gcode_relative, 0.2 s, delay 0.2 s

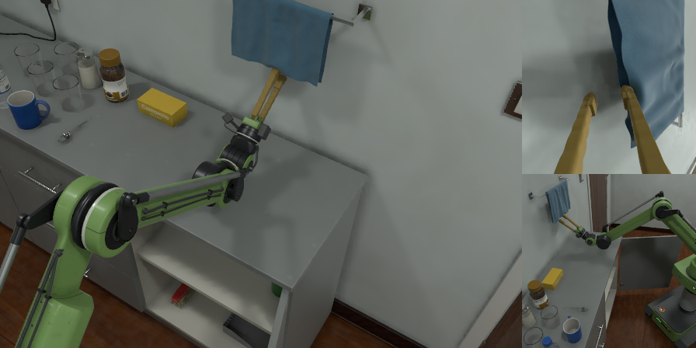R 835 -700 1056, 57 -57 59, -41 42 81, 40. Camera -288 -367 1893, 67 -18 -72, -22 -97 3

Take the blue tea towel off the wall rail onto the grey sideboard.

G91 G1 X-0.3 Y0.6 Z14.1
